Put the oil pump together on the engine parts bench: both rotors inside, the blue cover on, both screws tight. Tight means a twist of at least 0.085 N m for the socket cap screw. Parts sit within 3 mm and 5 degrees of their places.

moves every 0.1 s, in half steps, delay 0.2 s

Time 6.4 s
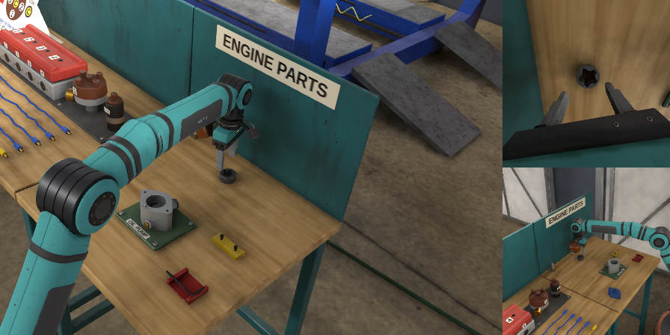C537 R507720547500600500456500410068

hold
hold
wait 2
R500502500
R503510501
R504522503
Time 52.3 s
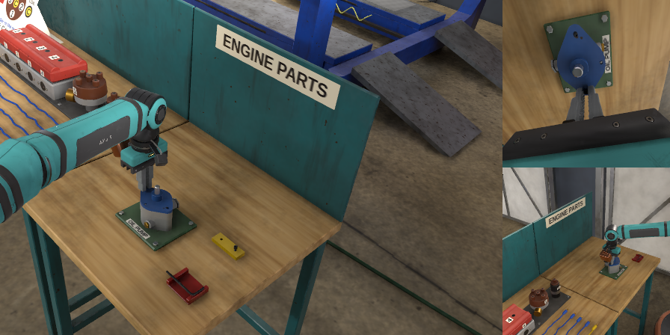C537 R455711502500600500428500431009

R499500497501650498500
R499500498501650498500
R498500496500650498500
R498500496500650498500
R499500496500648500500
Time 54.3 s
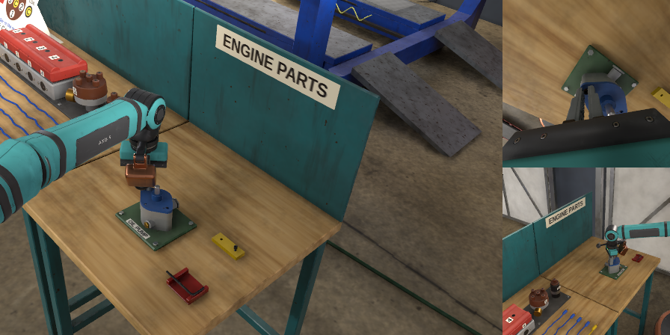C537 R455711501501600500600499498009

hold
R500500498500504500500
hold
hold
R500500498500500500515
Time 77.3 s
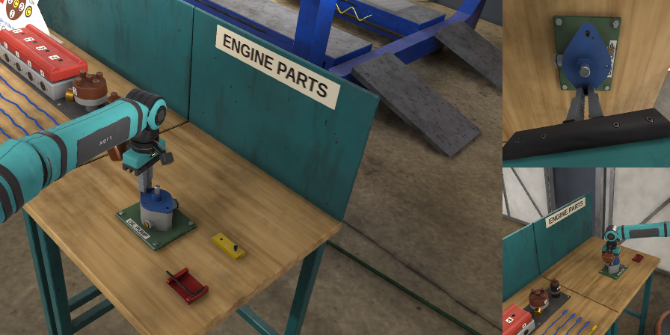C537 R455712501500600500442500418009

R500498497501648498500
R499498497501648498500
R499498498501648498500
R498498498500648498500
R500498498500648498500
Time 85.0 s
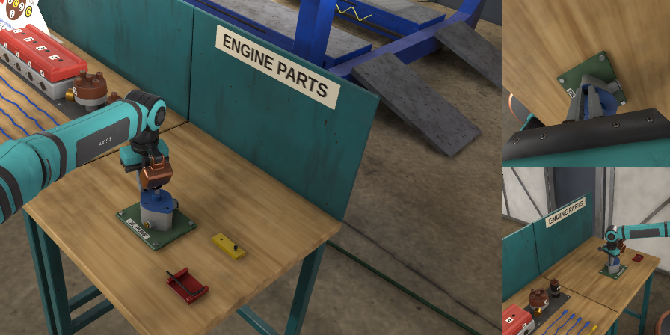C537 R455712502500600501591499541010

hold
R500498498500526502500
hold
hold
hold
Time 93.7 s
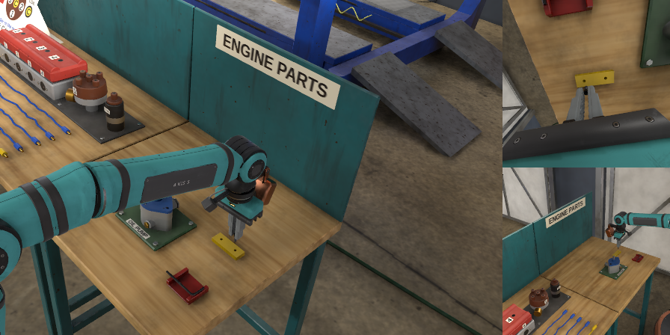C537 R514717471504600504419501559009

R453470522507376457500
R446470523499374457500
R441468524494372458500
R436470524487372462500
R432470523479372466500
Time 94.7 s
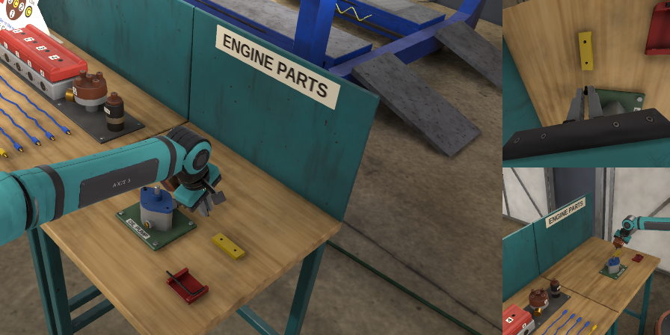C537 R494707480522594526454533418009

R431484513458374502500
R434488511460380507500
R439490511466392510500
R445496510473408509500
R452500509479426509500
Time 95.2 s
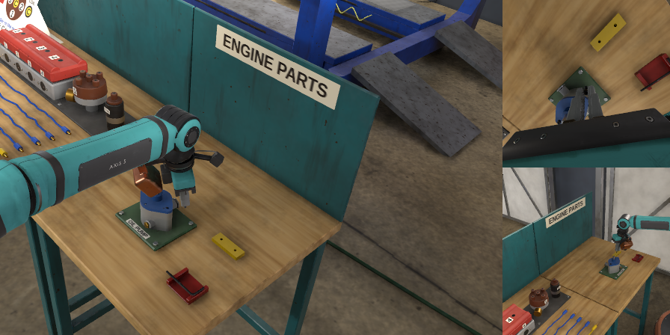C537 R481704483509599513534509406009

R464508506485448507500
R476512503492470503500
R486510500
hold
hold
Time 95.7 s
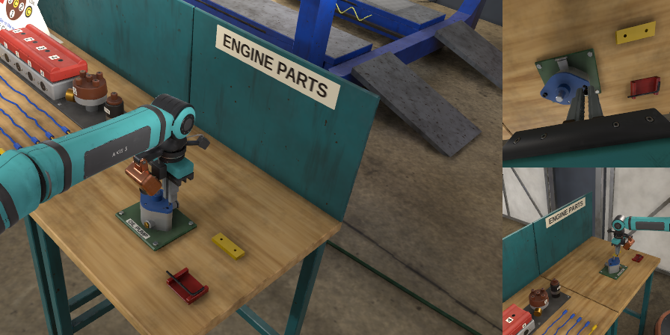C537 R472705485500600500573500432009

hold
hold
R497502497
R497506497
R497512497
R499518499
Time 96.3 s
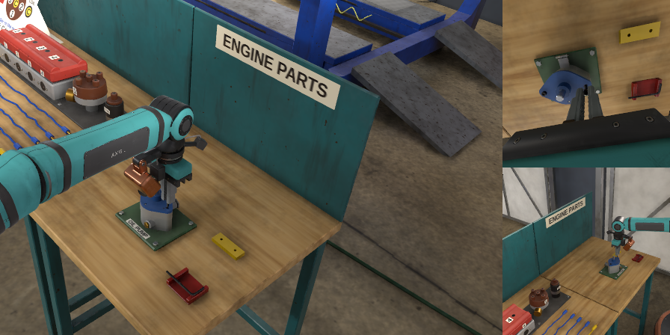C537 R472706486500600500575500434009

R499522499
R499522499
R497516497
R497512497
hold
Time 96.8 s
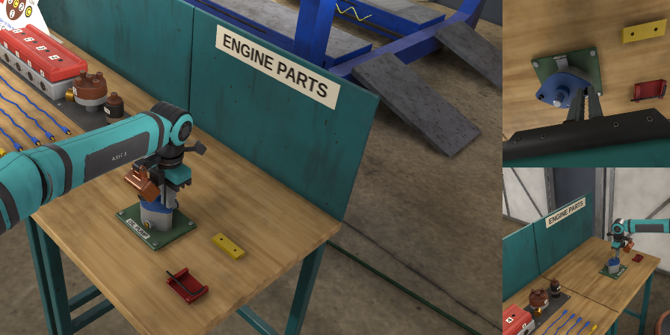C537 R471710486500600500575500434009

hold
hold
R499500499501542501500
R499500499501586501500
R499500499501624501500
R498500499500640500500
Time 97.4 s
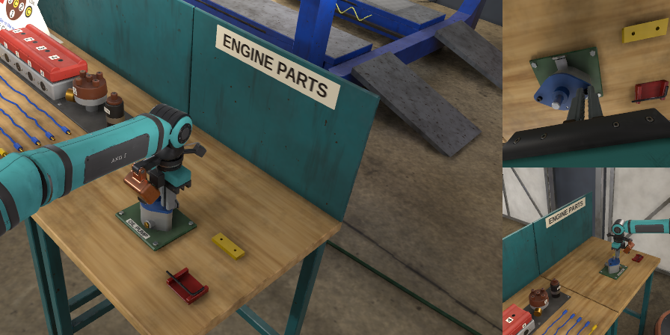C537 R471711486501600500573500431008

R498500499500646500500
R499500497500648500500
R498500498502650500500
R498502498502650500500
R498500499502650499500
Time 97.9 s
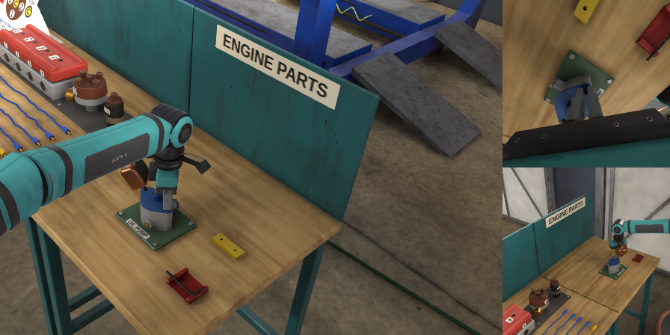C537 R471711485500600500494500400008

R497500499500650500500
R499500498500650500500
R498502499500650500500
R498500499501650498500
R498500499501650498500
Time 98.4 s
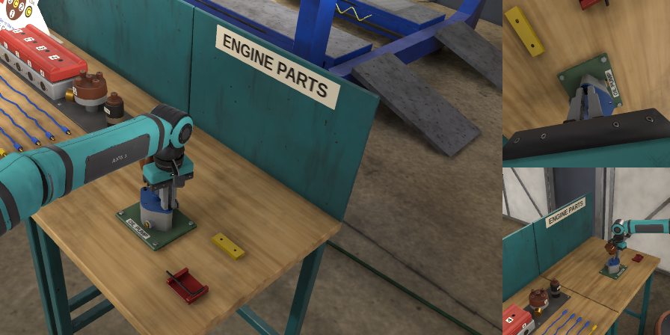C537 R471711485500600500413500450008

R498500500500648498500
R498502500502648500500
R499502498502650499500
R499502498502650499500
R499502498500650500500
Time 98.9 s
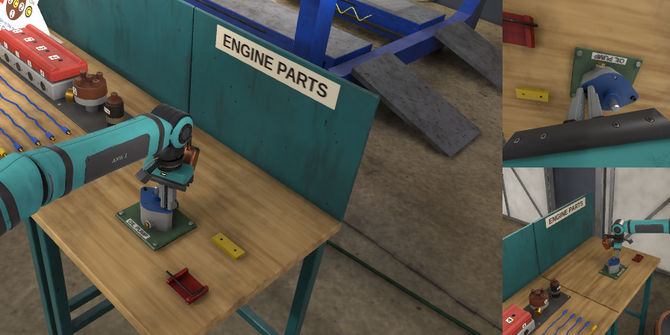C537 R471711485500600500411500545008

R498502499498650499500
R498502499498650499500
R500502500500650500500
R500502498500648500500
R500502498500648500500
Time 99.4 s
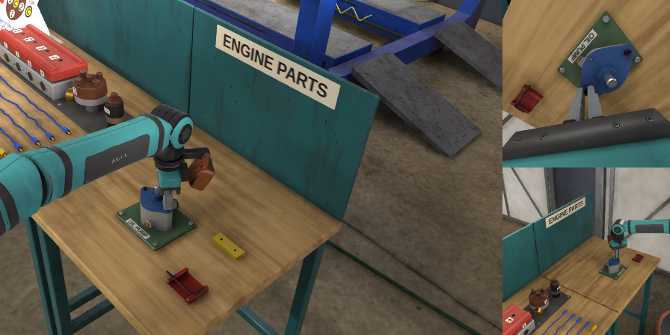C537 R471711485500600500488500599008

R499502498500648500500
R499502498500650500500
R499502498500650500500
R500502497500650500500
R499502497500650500500
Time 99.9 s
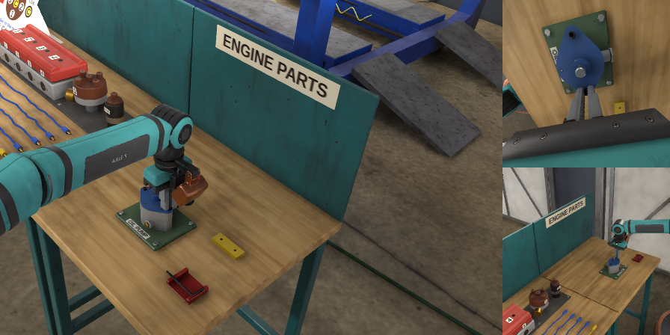C537 R471711486500600501576500565008

R499502497500642500500
R498500498500606500500
hold
hold
hold
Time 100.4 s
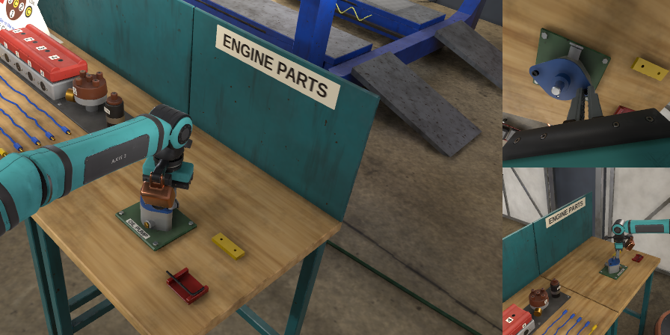C537 R471711486501600500597500477008

hold
hold
R499500498500502500514
R499500498500502500508
hold
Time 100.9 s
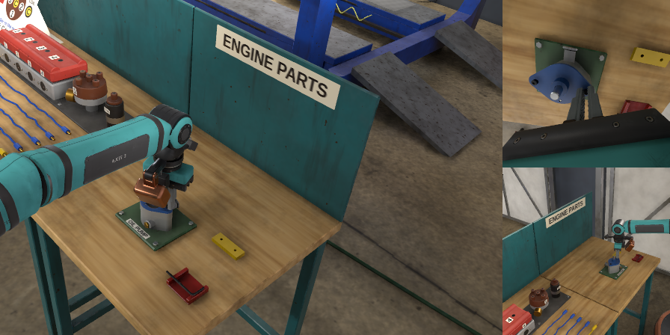C537 R471711486501600500594500466008

hold
R499498496
hold
R499498496500492500500
R499498496500456500500
R499496498500414500500
R499496498500378500500
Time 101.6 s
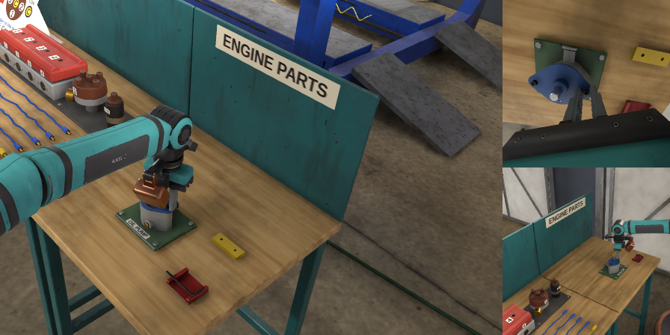C537 R471712486501600500594500466016

R498496498500362500500
R498498498500356500500
R498498498500354500500
R499498497500352500500
R499498497500352500500
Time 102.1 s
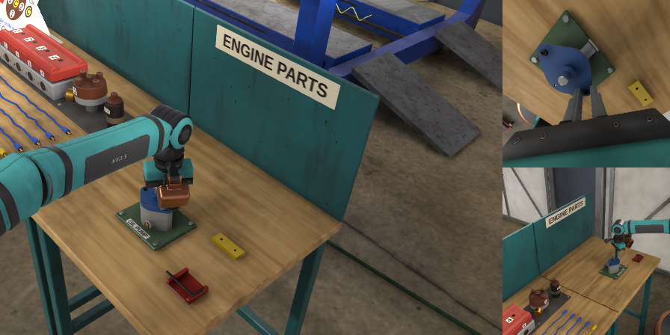C537 R471712486500600500593500536016

R500496497500352500500
R498496497500352500500
R498496496500352500500
R497498497500352500500
R500498498502352500500
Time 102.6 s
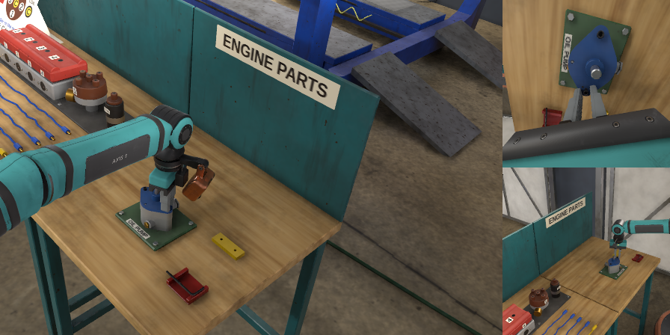C537 R471712486500600500522500598016

R498498498502352500500
R499498497502352501500
R499496497500352500500
R500496497500352500500
R499496498500352500500
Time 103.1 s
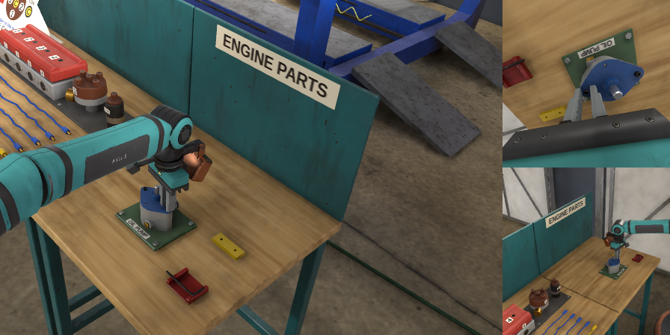C537 R471712485500600500431500572016

R499498498500352500500
R500498498500352502500
R500498498500352502500
R500498498500352502500
R499498497500352500500
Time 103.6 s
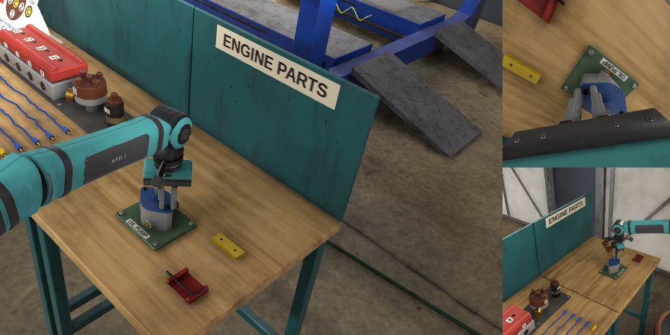C537 R471712486500600500402500482016

R498496496500352500500
R497496497500352500500
R499496498500352500500
R499498498500352500500
R500498498500352500500
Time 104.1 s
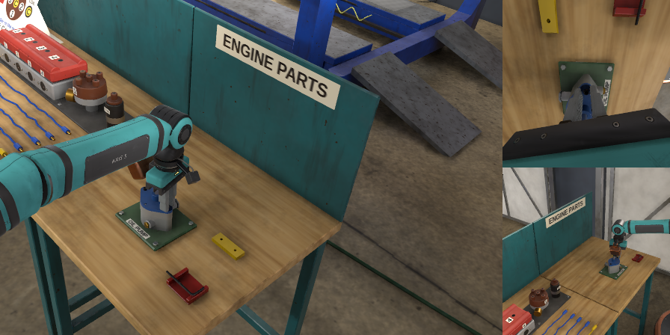C537 R471712485500600500460500408016

R500498496500352500500
R498498498500360500500
R499498497500396500500
hold
R500496497500474500500
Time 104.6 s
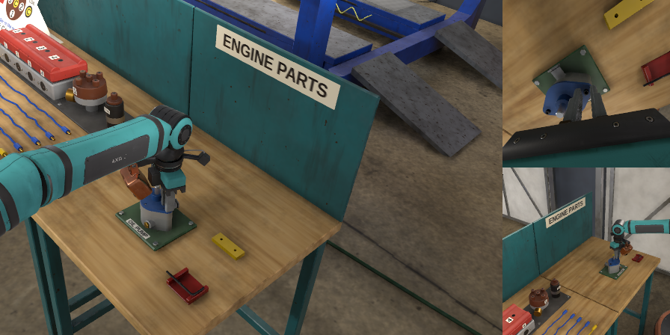C537 R471712485500600500554500416016

hold
hold
hold
R499498499500500500484
hold
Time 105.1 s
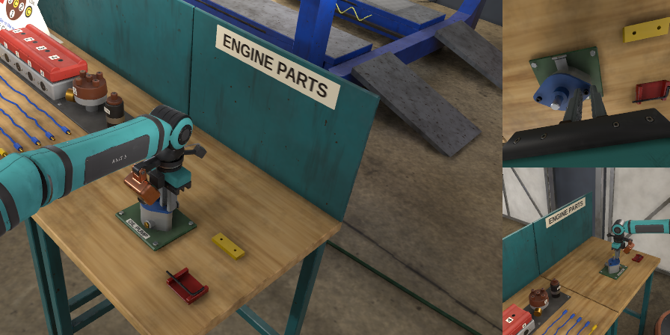C537 R471712485500600500574500433016

hold
hold
R499498499500508500500
R499498499500544500500
R499498499500586500500
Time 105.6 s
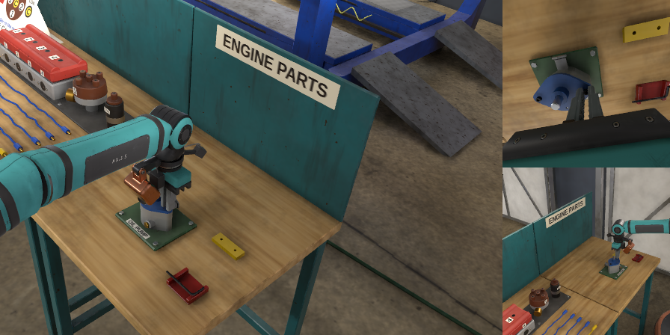C537 R471712485500600500574500433009

R499498499500620500500
R498498499500638500500
R499498497500644500500
R499498497500648500500
R498498498502648500500
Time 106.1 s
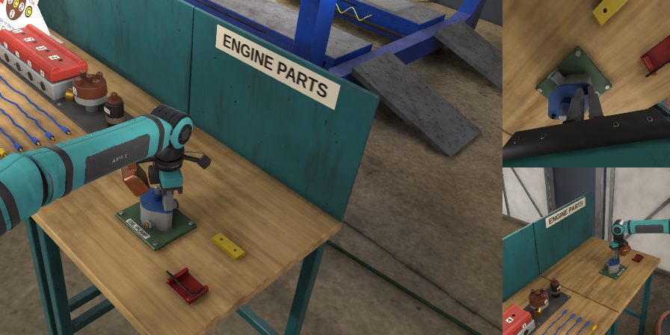C537 R471712485500600500521500402009

R498498498502648498500
R498498499501648498500
R499498498502648499500
R499498498502648499500
R498498499501648498500
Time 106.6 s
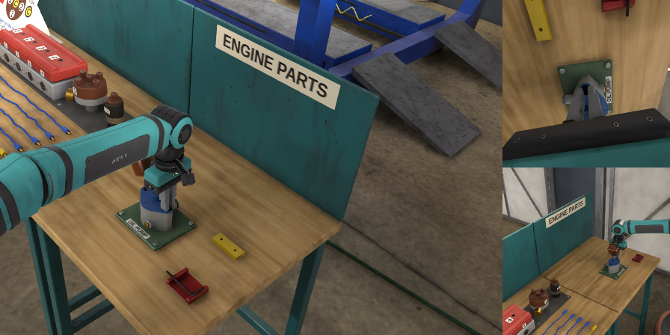C537 R471712485500600500431500428009

R499498497500648500500
R499498497500648500500
R498498498502648500500
R498498498500648498500
R498498499499648498500
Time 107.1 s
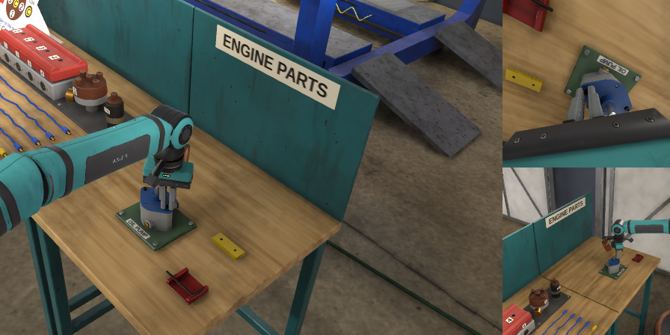C537 R471712485500600500402500518009

R499498498499648498500
R499498498500648500500
R498498499501648498500
R499498497501648498500
R499498497500648500500
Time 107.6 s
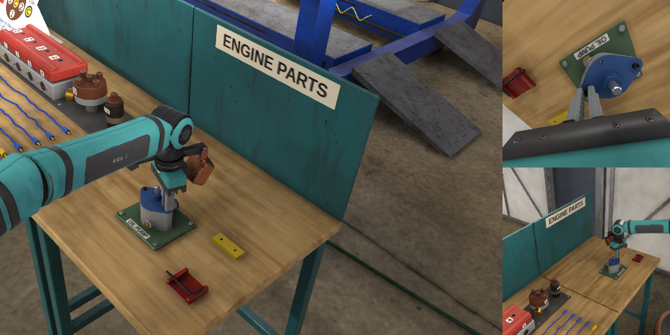C537 R471712485500600500461500592009

R498498498500648500500
R498498498500648500500
R498498499500648500500
R499498498500648500500
R499498498500648500500
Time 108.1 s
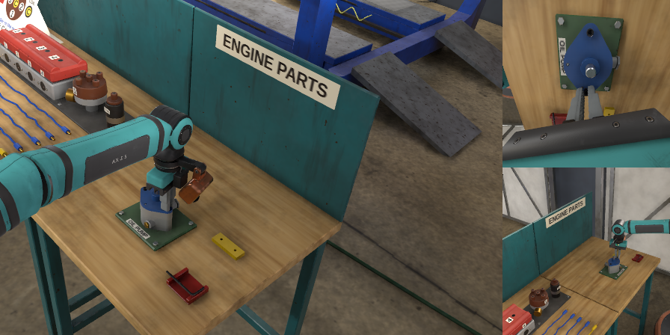C537 R471712485500600500555500584009

R498498499500648500500
R498498499500648500500
R499498497500642500500
R498498498500604500500
R498498498500562500500
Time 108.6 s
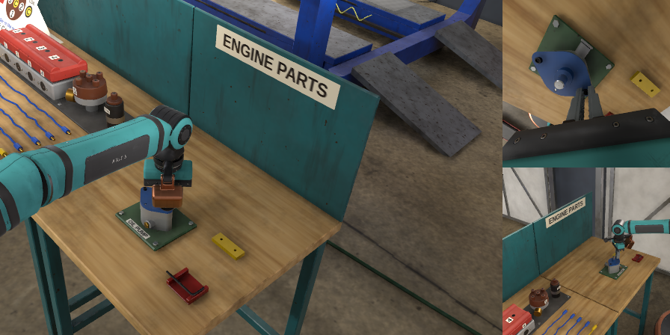C537 R471712485500600500600500500009

hold
hold
hold
hold
R499498498501500502515
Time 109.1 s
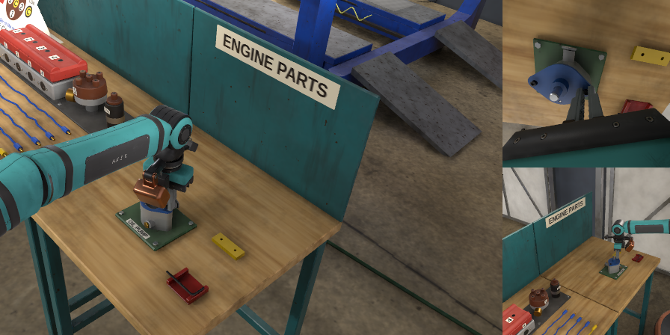C537 R471712485500600500593499464009

R499498498501500502507
hold
hold
R499496496502492499500
R499496496502454499500
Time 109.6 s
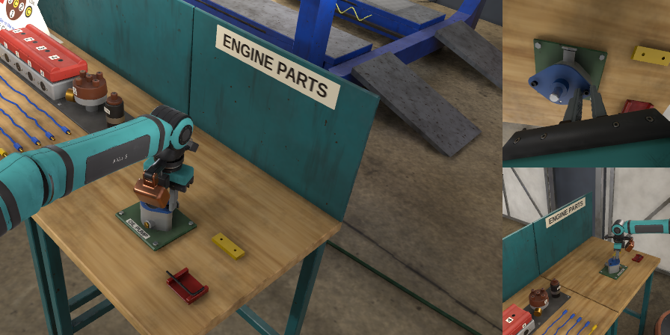C537 R471712486500600500593500464016

R499496496500412500500
R499498498500378500500
R498498498500362500500
R498498498500354500500
R498498498500352500500
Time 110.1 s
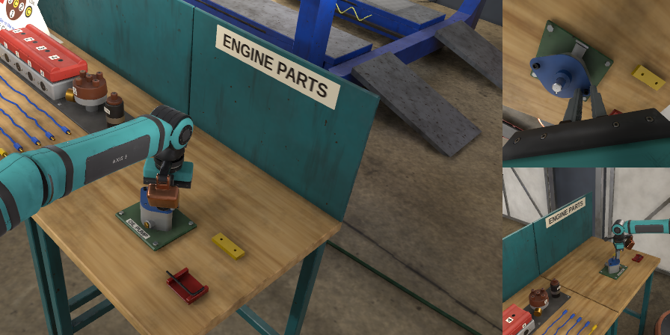C537 R471712485500600500600500507016

R499498497500352500500
R499498497500352500500
R500496497503352500500
R499496498503352500500
R499496498502352499500
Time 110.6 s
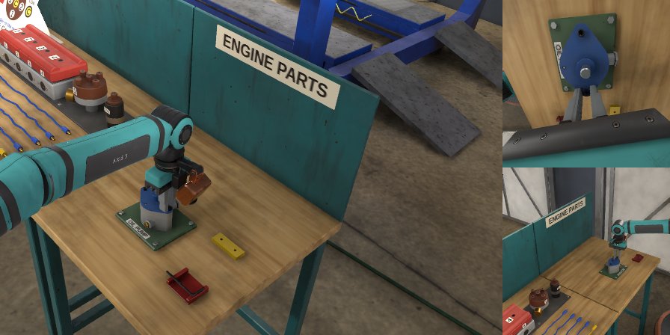C537 R471712485500600499550501587016

R500498498500352500500
R498498498500352500500
R498498498500352500500
R499496497502352501500
R499496497502352501500
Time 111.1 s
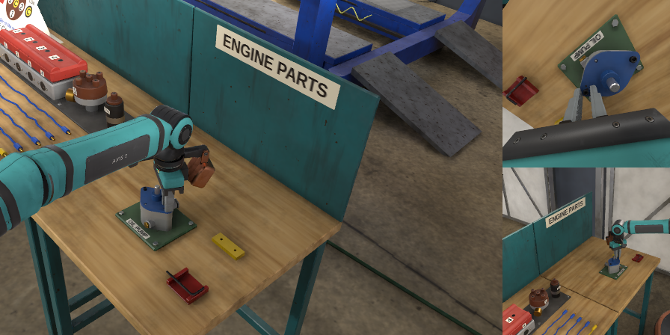C537 R471712486500600500455500589016

R500496497501352501500
R499498496500352500500
R498498496500350500500
R499498496500350500500
R498498498500352500500
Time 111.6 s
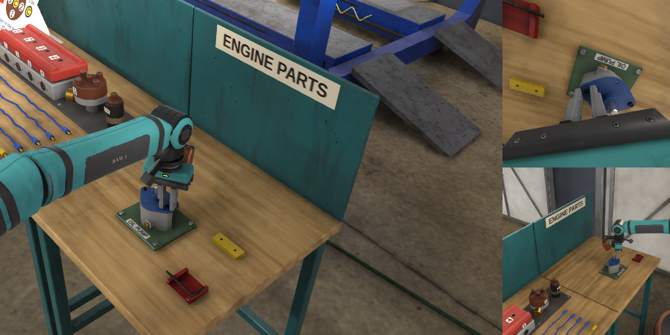C537 R471712485500600500401500512016

R500498498500352500500
R499498497500352500500
R499496497499352502500
R499496499500352503500
R499496498501352502500
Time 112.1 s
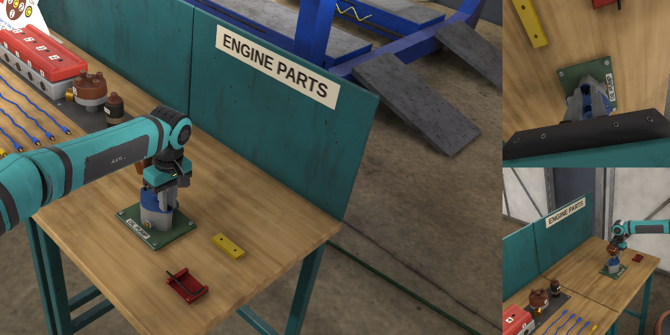C537 R471712485501600500436500423016

R499498498500352500500
R500498498500352500500
R498498498500352500500
R498498498500358500500
R499498497500394500500
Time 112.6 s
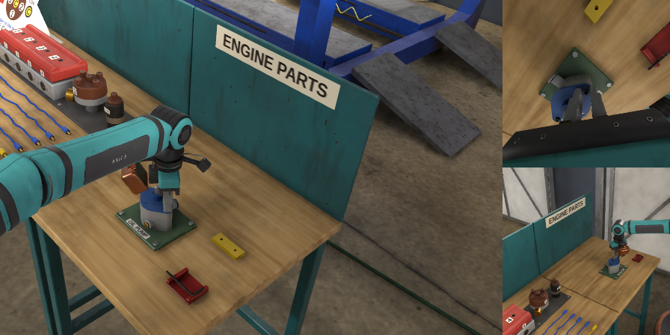C537 R471712485500600500528500404016

hold
hold
hold
hold
hold
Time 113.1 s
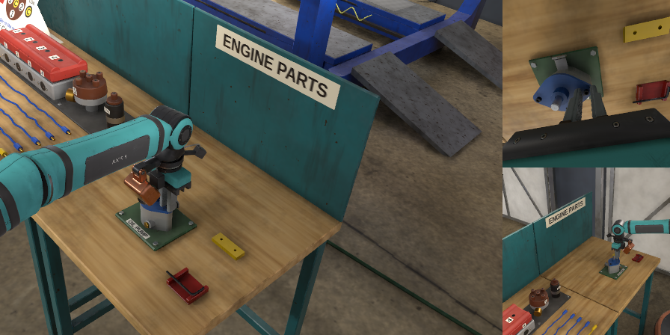C537 R471712486500600500575500434016

R500496497500500500484
hold
R499496498
hold
R499496498500506500500
R499496498500544500500
R499496499500586500500
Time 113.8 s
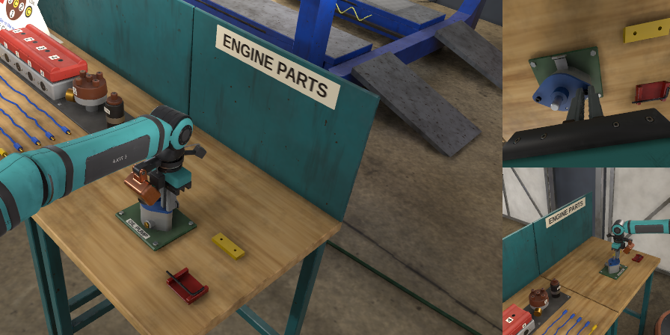C537 R471712485500600500575500434009

R499496499501622499500
R498496499501638498500
R499496497501644498500
R499496497502648501500
R498496498502648500500
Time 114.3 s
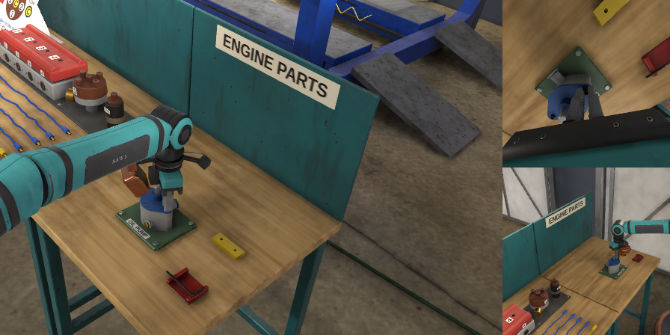C537 R471712485500600500522500403009

R498496498502648500500
R498496499502648499500
R499496498502648499500
R499496498500648500500
R498496499500648500500
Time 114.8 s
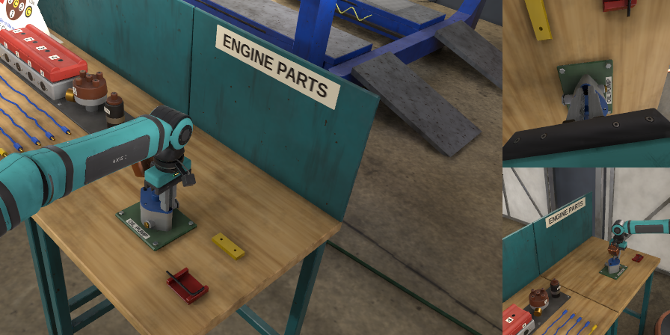C537 R471712485500600500431500427009

R498496499500648500500
R499496497501648498500
R498496498500650498500
R498496498500650498500
R498496499499648498500
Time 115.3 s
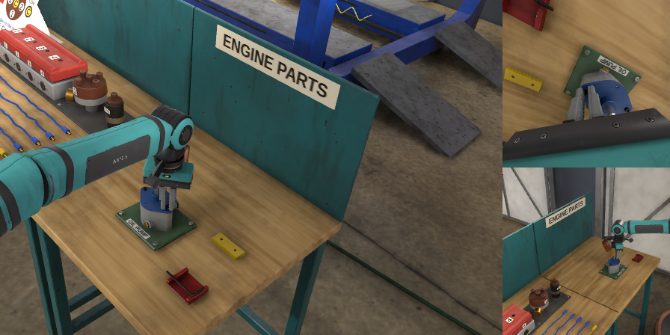C537 R471712485500600500401500517009

R499496498500648500500
R499496498502648499500
R498496499501648498500
R499496497501648498500
R499496497500648500500
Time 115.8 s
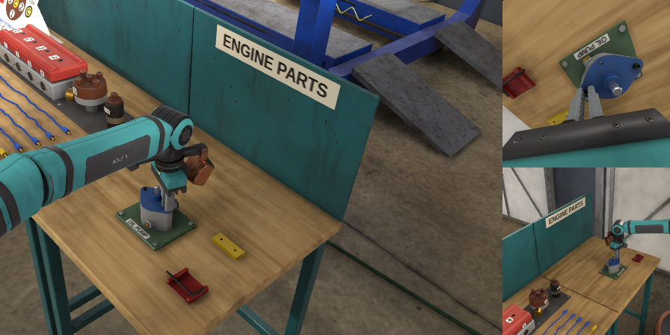C537 R471712485500600500460500592009

R498496498500648500500
R498496498500648500500
R498496499500648500500
R499496498500648500500
R499496498500650500500
